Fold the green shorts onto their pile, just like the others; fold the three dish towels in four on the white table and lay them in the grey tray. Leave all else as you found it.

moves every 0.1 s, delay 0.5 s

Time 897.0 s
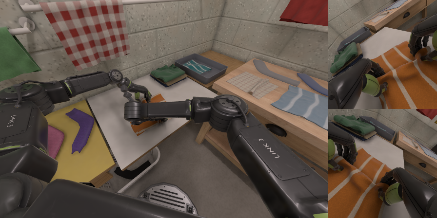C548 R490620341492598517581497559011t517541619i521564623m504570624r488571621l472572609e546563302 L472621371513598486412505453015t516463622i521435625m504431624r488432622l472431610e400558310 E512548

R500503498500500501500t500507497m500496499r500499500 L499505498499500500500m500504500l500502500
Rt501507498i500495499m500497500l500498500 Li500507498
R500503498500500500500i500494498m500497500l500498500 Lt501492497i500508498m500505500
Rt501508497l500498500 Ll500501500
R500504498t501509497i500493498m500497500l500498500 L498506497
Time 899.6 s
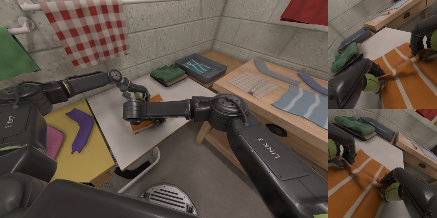C548 R489619340493598517581496559000t517545621i521559625m505558624r488563621l473557609e546562301 L471620370513598486412505452001t517455621i521439625m504439624r488435621l472440610e400558308 E512548

R501480499499500501500l500499500 L501479499502499498500
R501479498498500501500i500489496 L500479498502499498500
R502479498t501513495i500488496m500496499 L500479498502499498500i500512496
R502480498499500500500e499481499 L500479499502499498500e495492497
R501480499499500500500t501513494e497479499 L500479499502499498500
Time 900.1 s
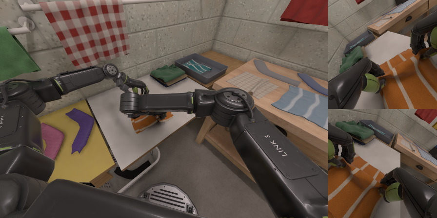C548 R490611340493598516580497559000t516546621i521559625m504557624r488562621l473557609e547557302 L471611371515598489413508451000t517454621i520439625m504439624r488436621l473441610e397555307 E512548

R501480499t501514494i499487495m500495498l500499500e498478498 L500480498503499497500
R501481499499499500500e498480498 L500481498503499497500
R501482499l500499500e499485498 L500482499502499498500
R501483499e499488498 L500482499502500498500
R502484499499500500500e499485497 L500484499502500497500
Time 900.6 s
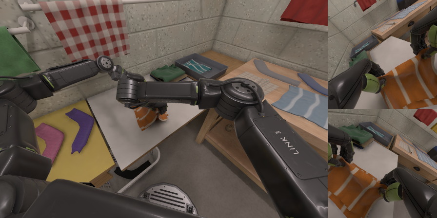C548 R490600340492599513580499559000t516545622i521559625m504557625r488562621l473556609e548549302 L471601371519598493414513450000t517454621i520439625m504439624r488436621l473441610e394552304 E512548

R502485499e498485497 L500485499502499497500
R501488499e499487497 L501488498
R501493498e499492498 L501492498501500499500
hold
hold
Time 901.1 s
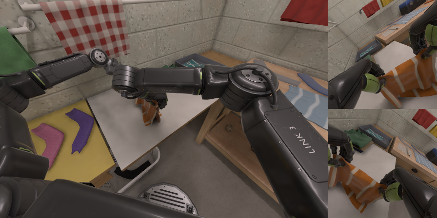C548 R490590340492599512580499560000t516545622i521559626m504556625r488562621l473555609e548540301 L471590371524597498416520450000t517454621i521439625m504439624r488436621l473441610e392549302 E512548

hold
hold
hold
hold
hold
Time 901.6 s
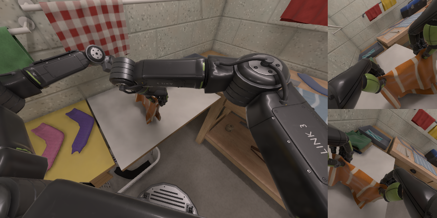C548 R490586340492599511580500560000t516546622i521559626m504556625r488562621l473555609e548534300 L471587371527596500417523450000t517454621i521439625m504439624r488436621l473441610e391549301 E512548

hold
hold
hold
hold
hold
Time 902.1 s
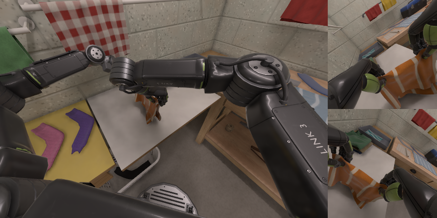C548 R490586340492599511580500560000t516546622i521559626m504556625r488562621l473555609e548534300 L471587370527596500417523450000t517454621i521439625m504439624r488436621l473441610e391549301 E512548

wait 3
R501500499499499500500t501512495i500488496
R501501499t501509496i500490496m500496498
R501503500t500504498i500492497m500498499l500501500
R500504500499500500500t499494501i499499499m500503500r500501501l499507501
R500504500t498484503i499506500m500509501r500503501l500511500
R500505500499500499500i499506501m500507501r500501501
R499506500t499485501i500510500m500509500r500506500l500508500
R499507500499500499500t500494500i500504500m500504500r500503500l500505500
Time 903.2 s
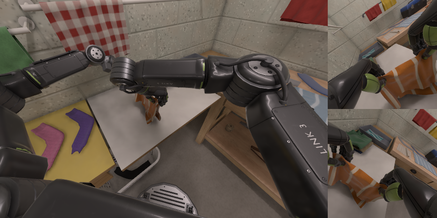C548 R490587340492599510579500561000t517545622i522559626m504556625r488562621l473555609e548535300 L471587370527596500417523450000t517454621i521439625m504439624r488436621l473441610e391549301 E512548

R500507501t500495500i500505500m500505500r500504500l500505500
R500506501r500502500
R499505501499500499500l500502500
R499505500
R500503499
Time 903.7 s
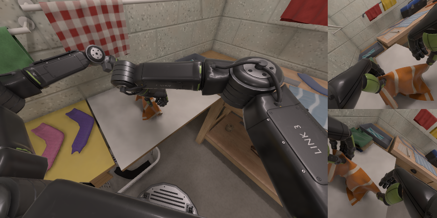C548 R490589340493599508579501561018t515531625i521563626m504564626r488564622l473565609e546536300 L471587371527596500417523450000t517454621i520439625m504440624r488436621l473441610e391549301 E512548

hold
hold
hold
hold
hold
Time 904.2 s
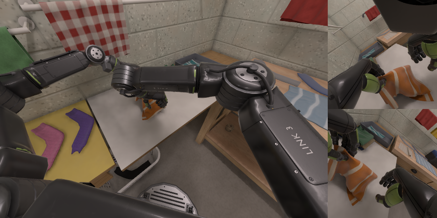C548 R489594341494600506579501561030t514525625i521569626m504570625r488569622l473571609e544538301 L471587371527596500417523450000t517454621i520439625m504440624r488436621l473441610e391549301 E512548

hold
hold
hold
hold
R501499499
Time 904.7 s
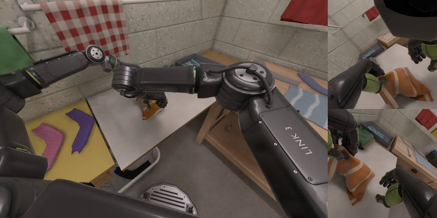C548 R489594341494600507579500561030t514525625i521569626m504570625r488570622l473571609e544538301 L471587371527596500417523450000t517454621i520439625m504440624r488436621l473441610e391549301 E512548

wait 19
R504498499502496501500l500501500 L501495499
R508497500503492503500r500501500 L502492499
R512497502503490504500 L503489498
R513497503504490504500t501499500i500501500m500501500l500501500 L503488498
R513497503505489504500 L502487498
R513497503504488505500t500498500m500501500r500501500l500501500 L502487497
R514496504504487506500t500499500 L502487497500501501500
R515496505505487507500t500499500i500501500m500501500r500501500l500501500 L503486497
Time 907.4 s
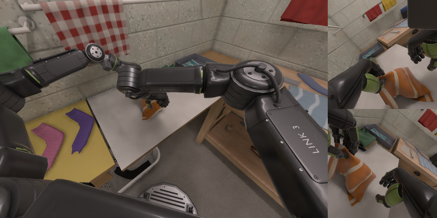C548 R491594342491599509574501567030t514524625i521569626m504570625r488570622l473572609e549538301 L471585371527596500417523450000t517454621i520439625m504440624r488436621l473441610e391548301 E512548

R515497506505487508500 L503485497
R515497506505488508500t500499500i500502500m500501500r500501500l500501500 L503485497500501500500
R515496507505488508500m500501500l500501500 L503485496
R516497508505488509500t500498500m500502500r500502500l500502500 L503485496500501500500
R516497509504488510500m500501500 L503486496500502501500
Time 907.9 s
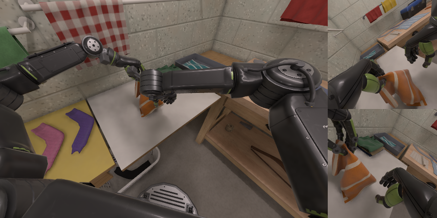C548 R497593344481597513560501580033t515523625i521570626m504571625r488571622l473573609e565537301 L472579370527596499416523450000t517454621i520439625m504440624r488436621l473441610e392546301 E512548

R516497509504489511500t500498500i500501500m500502500r500502500l500502500 L503486496
R516497510503489511500m500501500 L503485495500502500500
R515497511503489511500t500498500i500502500m500502500r500501500 L504485495500502500500
R514496511503490512500m500501500r500501500l500501500 L504486495500503500500
R514497511502491512500t500498500i500502500m500501500r500502500l500502500 L504487495500503501500
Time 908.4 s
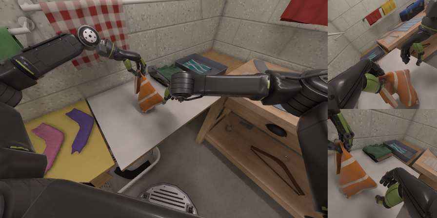C548 R504591349462591516538500593036t515522625i521572626m504573625r488573622l473575609e584540296 L473571369526597499415522452000t517454621i520439625m504440624r488436621l473441610e392544302 E512548

R514497512502491512500r500501500 L503487495500503501500e504492502
R513498512501491512500i500501500m500501500r500501500 L503487495500503500500
R512498510501492512500t500499500i500501500r500501500 L503489494
R511498510501493511500t500498500i500501500m500502500l500501500 L504490495499502500500
R510497510501494510500i500501500r500501500 L504490495500503501500
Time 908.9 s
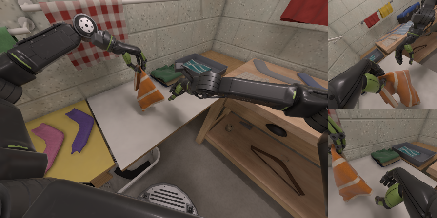C548 R511589355441580511519500598040t515519624i521574626m504575626r488575622l473577609e600548289 L474564367525597498413522456000t517454621i520439625m504440624r488436621l473441610e393542303 E512548

R508498509501495509500 L503491496500503501500
R505498505 L502494497
R503499501500499502500
hold
hold
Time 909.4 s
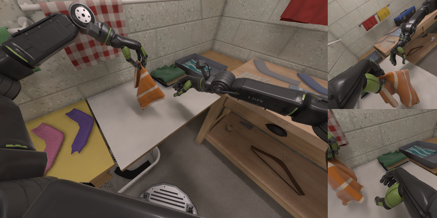C548 R517588361425566502503501600044t515517624i521576626m504576626r488577622l473579609e607553284 L475559365525597496411521460000t517454621i520439625m504440624r488436621l473441610e395539303 E512548

R500499498
hold
hold
hold
hold
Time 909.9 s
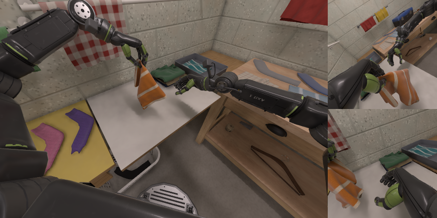C548 R518587364421561500500500600045t515517624i521576626m504577626r488577622l473579609e608556283 L476557364524597495410520461000t517454621i520439625m504440624r488436621l473441610e396538304 E512548

hold
hold
hold
hold
hold
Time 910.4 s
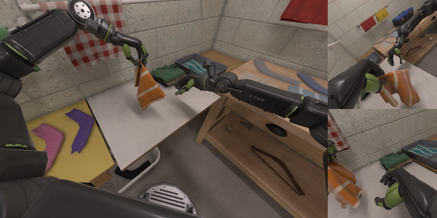C548 R518588363421561500500500600045t515517624i521576626m504577626r488577622l473579609e608556283 L476557364524597495410520461000t517454621i520439625m504440624r488436621l473441610e396538304 E512548

hold
hold
hold
hold
hold
hold
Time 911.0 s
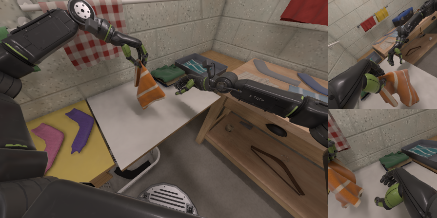C548 R518587363421561500500500600045t515517624i521576626m504577626r488577622l473579609e608556283 L476557364524597495410520461000t517454621i520439625m504440624r488436621l473441610e396538304 E512548

R499493495498501500500t500501500m500499500
R497488491496503501500i500499500r500499500l500499500
R495485489495504502500
R494486488494504502500t500502500m500499500
R493486488494504501500t500501500
R492488488495504501500t500502500i500499500r500499500l500499500
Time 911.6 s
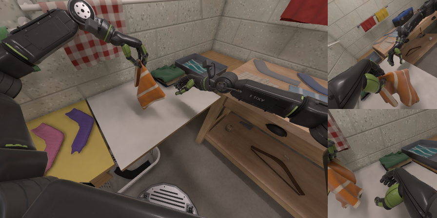C548 R518587363421561500500500600045t515517624i521576626m504577626r488577622l473579609e608556283 L476557364524597495410520461000t517454621i520439625m504440624r488436621l473441610e396538304 E512548

R489490489496503501500t500501500m500499500
R488492489496502501500t500501500i500499500r500499500
R487494489m500499500r500499500
R486498489t500501500i500498500r500499500l499499500
R484502490i500499500m500499500
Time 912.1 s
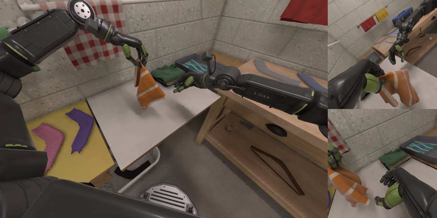C548 R515581359419559499506510599042t515518625i521576626m504576626r488576622l473578609e608551282 L476557364524597495410520461000t517454621i520439625m504440624r488436621l473441610e396538304 E512548

R483505492t500502500i500499500r500499500l500499500
R482507494t500501500m500499500l500499500
R482508495t500501500i500499500r500499500e490503508
R484508496m500499500
R486508497l500499500
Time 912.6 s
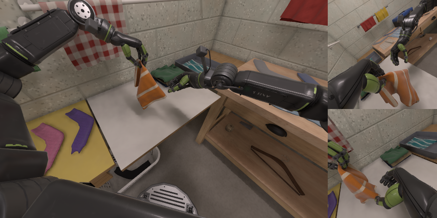C548 R509578354419558499510515598040t515519625i521574626m504575626r488575622l473577609e607548284 L476557364524597495410520461000t517454621i520439625m504440624r488436621l473441610e396538304 E512548

R487508498
R488508499
R489508500
R491507500
hold
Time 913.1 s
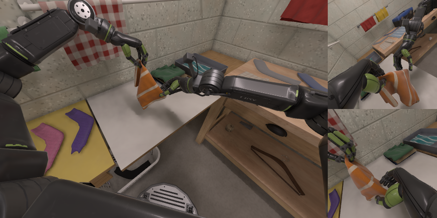C548 R499582351419558499509515598037t515521625i521573626m504573625r488574622l472576609e601550288 L476557364524597495410520461000t517454621i520439625m504440624r488436621l473441610e396538304 E512548

hold
hold
hold
hold
R500499499
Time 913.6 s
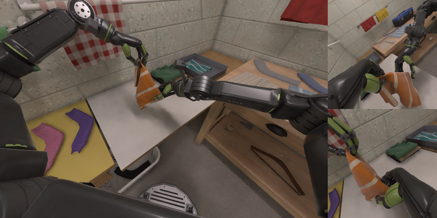C548 R492587351419558498509515598037t515521625i521572626m504573625r488573622l472575609e597553291 L476557364524597495410520461000t517454621i520439625m504440624r488436621l473441610e396538304 E512548

hold
hold
hold
hold
hold
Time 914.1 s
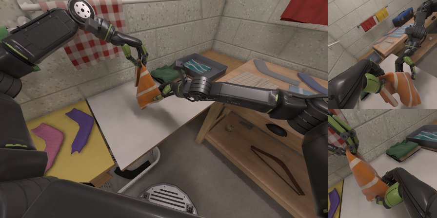C548 R492587351419558499509515598037t515521625i521572626m504573625r488573622l472575609e596554291 L476557364524597495410520461000t517454621i520439625m504440624r488436621l473441610e396538304 E512548

R498500498t500502500i500498500m500499500r500493500l500493500
R496501498t500507498i500496499m500498499
R494502498t500504499i500497499
R494502498t501510498i500494499m500497499r500498500
Rt501515497i500492499m500496500r500499500
Rt501516496i500492498m500495499l500499500
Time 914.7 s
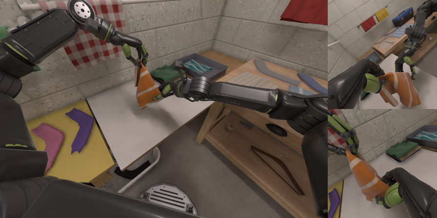C548 R492587351419558499509515598037t515521625i521572626m504573625r488573622l472575609e596554291 L476557364524597495410520461000t517454621i520439625m504440624r488436621l473441610e396538304 E512548

R501499498t501510498i500494499m500495500r500497500l500497500
Rt501508498i500494499m500495499r500496500l500496500
Rt500505499r500496500l500496500
Rt500506498i500494499m500496499r500496500l500496500
Rt501508497i500493498m500496499r500496500l500497500
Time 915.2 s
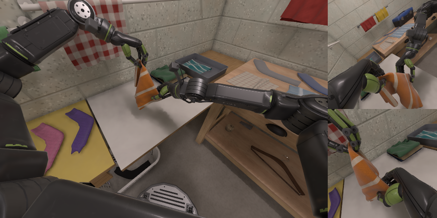C548 R489588351419558499509515598015t516535622i521563624m504568625r488566622l472568609e594555293 L476557364524597495410520461000t517454621i520439625m504440624r488436621l473441610e396538304 E512548

Rt501509497i500493498m500496500l500497500
Ri499492498m500496500r500498500
Rt501509496r500498500l500498500
Rt501510496i499490497m501495499r500498500l500498500
Rt501511496r500498500l500497500
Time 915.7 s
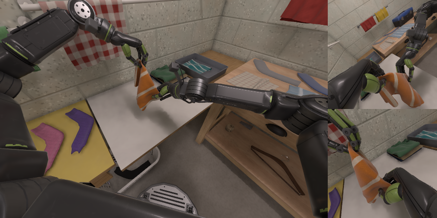C548 R489588350419558499509515598003t516543620i521559624m504562623r488561622l472563609e594555293 L476557364524597495410520461000t517454621i520439625m504440624r488436621l473441610e396538304 E512548

Ri500490497r500498500
Rt502512495m500496498
Rt501513495i500489496m500495498r500498500l500499500
Rt501513495l500499500
hold
Ri499488496l500499500
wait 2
